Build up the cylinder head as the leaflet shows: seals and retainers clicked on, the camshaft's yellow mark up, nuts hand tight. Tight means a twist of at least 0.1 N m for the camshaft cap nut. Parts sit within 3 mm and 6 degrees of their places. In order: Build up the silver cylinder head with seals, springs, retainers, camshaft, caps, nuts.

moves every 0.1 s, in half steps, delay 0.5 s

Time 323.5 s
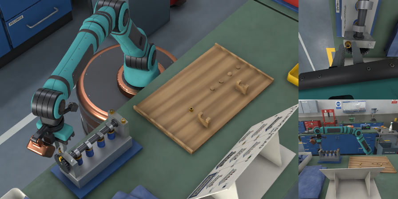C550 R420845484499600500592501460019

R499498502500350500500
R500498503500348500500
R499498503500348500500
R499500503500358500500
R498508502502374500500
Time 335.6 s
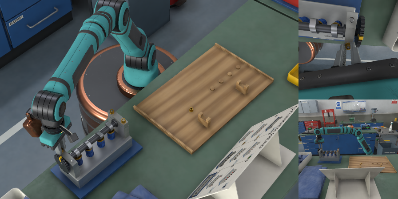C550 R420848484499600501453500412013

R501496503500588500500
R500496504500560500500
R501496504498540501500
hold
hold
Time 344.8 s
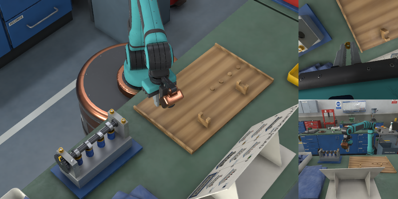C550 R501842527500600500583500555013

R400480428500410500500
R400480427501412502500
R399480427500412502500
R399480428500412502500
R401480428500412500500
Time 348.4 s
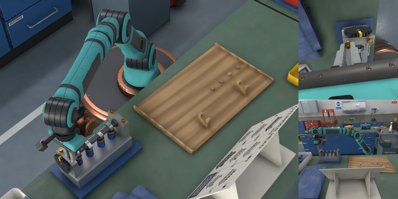C550 R430844474501600500422500562013

R500512503498504501500
R498510501498528501500
R498504501498558501500
R498504501500594500500
R497504500500624500500
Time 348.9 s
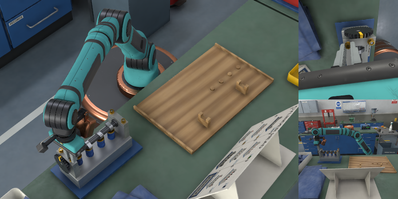C550 R430846474501600500422500562013

R498504499498642499500
R496504498498652499500
R496504499498654499500
R496504500498656498500
R496502498498656500500
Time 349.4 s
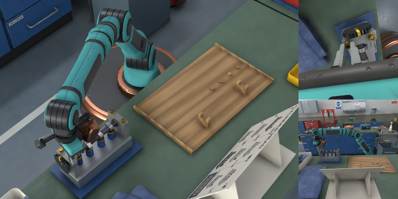C550 R430847474500600500445500584013

R496502499498656501500
R495502499500656500500
R494502500499656501500
R494502501499656502500
R494502499499656502500
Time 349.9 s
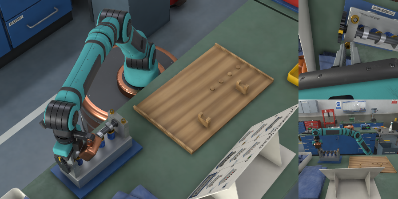C550 R430847474500600500542500591013

R494502501498656502500
R494502500498656502500
R494502501498656502500
R495502502500656500500
R494500502500656500500
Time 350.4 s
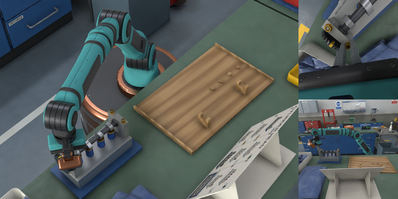C550 R430847473500600500600500509013

R496500502500654500500
R495500501499638502500
R495500503499616502500
R496500503500578502500
hold
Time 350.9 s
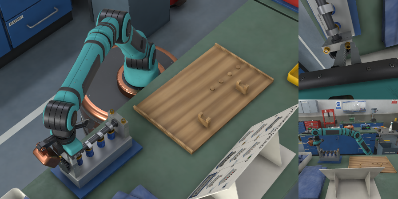C550 R430847473500600500558500419013

hold
hold
hold
hold
R494500501500500500515
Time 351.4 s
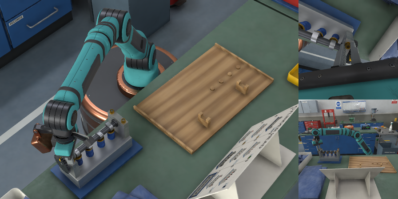C550 R430847473500600500483500402013

R494500501500500500506
hold
hold
R501496504500496502500
R501490504500474502500
R502484502500444500500
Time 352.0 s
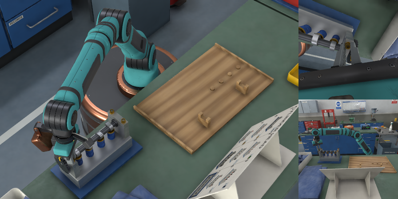C550 R430847473500600500478500402018

R502484502500406500500
R502488502500378500500
R502492504500360500500
R501496504500354500500
R500496504500350500500
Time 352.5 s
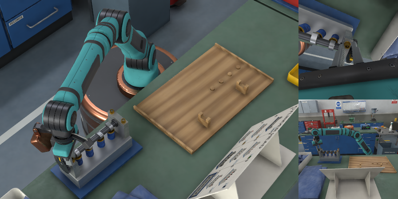C550 R429847473499600500481500402019

R499496504498348499500
R499496501499348499500
R498496501500348500500
R498498501500348500500
R498498502500348500500
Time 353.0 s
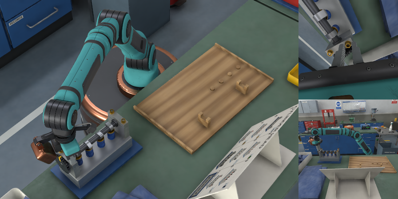C550 R430845473499600500555501416019

R500498504500348500500
R499496504500348500500
R500496504500348500500
R498498503500348500500
R500498503500348500500
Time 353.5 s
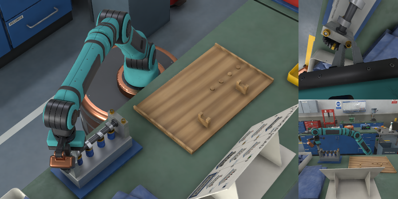C550 R430845473499600500600501503019

R499498503500348500500
R499496503500348500500
R498496502500352500500
R498502504500368500500
R499506504500390500500
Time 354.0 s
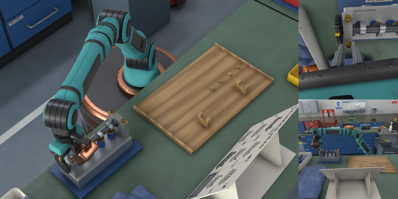C550 R430845474500600499549501587019

R500506504500426500500
hold
R500500503
R500500503500494500482
hold
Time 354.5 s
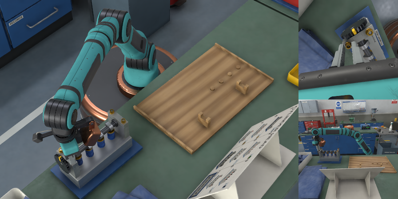C550 R429845474500600499453501588019

R498498504
hold
R498498504501506501500
R497498503500528500500
R497498503500556500500
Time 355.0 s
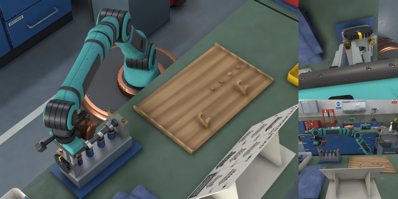C550 R430847474501600499427501568013

R497498503500592500500
R497498503500620500500
R498498503500638500500
R498498504500646500500
R497498503500648500500
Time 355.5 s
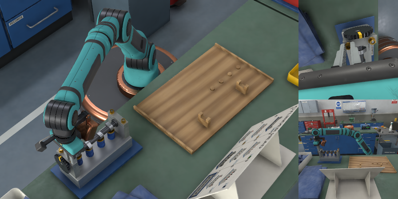C550 R430847474501600500431501573013

R498498502500650500500
R498498502500650500500
R498498501498650501500
R498498501497650499500
R497498500497650500500
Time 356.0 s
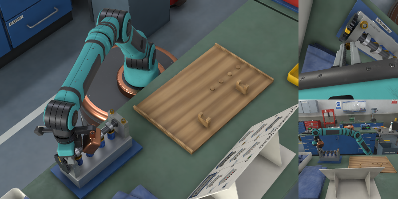C550 R430847474500600500506500600013

R497498501497650501500
R497498501499650502500
R498498500500652502500
R496498500498652502500
R496498501498650500500
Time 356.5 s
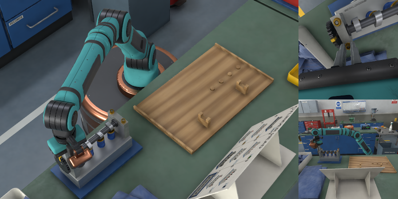C550 R430847474500600500588500548013

R496498500498650501500
R496498501498650501500
R494498500499648501500
R494498501499632502500
R495498502499610502500
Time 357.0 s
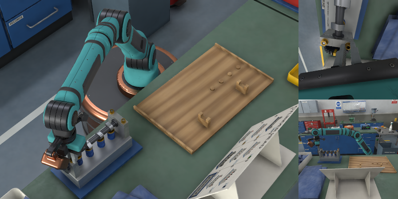C550 R430847474500600500587500451013

R496498501500574502500
R496498502500542502500
hold
hold
hold
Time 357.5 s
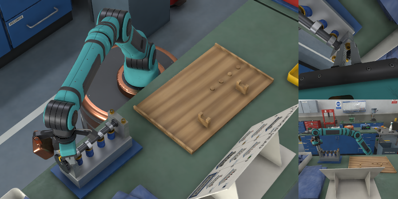C550 R430847473500600500510500400013

hold
R494498503500500500514
R494498503500500500506
hold
hold
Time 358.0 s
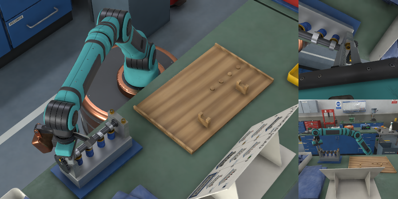C550 R430847473500600500485500401013

hold
hold
hold
hold
R500496502500496500500
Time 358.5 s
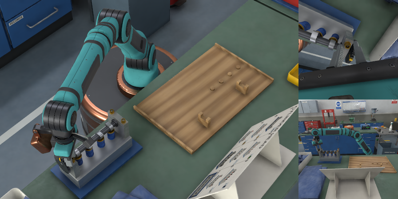C550 R429847473500600500484500401027

R500492502500472500500
R500486502500444500500
R498486502500406500500
R498490504498378500500
R498494504498360500500
R499494504500354500500
R498496504499350502500
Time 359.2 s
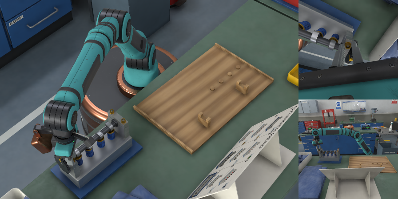C550 R430847473500600500488500401019

R500496503499348502500
R500498503500348500500
R499496503500348500500
R499498503500348500500
R498496502500348500500
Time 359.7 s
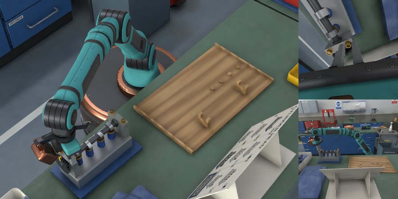C550 R430845473500600500561500420019

R500496502500348500500
R499496502500348500500
R499498502500348500500
R497496503500348500500
R498496504500348500500
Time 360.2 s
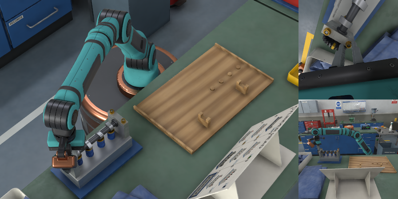C550 R430846473499600499599501510019

R500498504500348500500
R501498504500348500500
R500500502502352500500
R500504502502368500500
R499508502502390501500
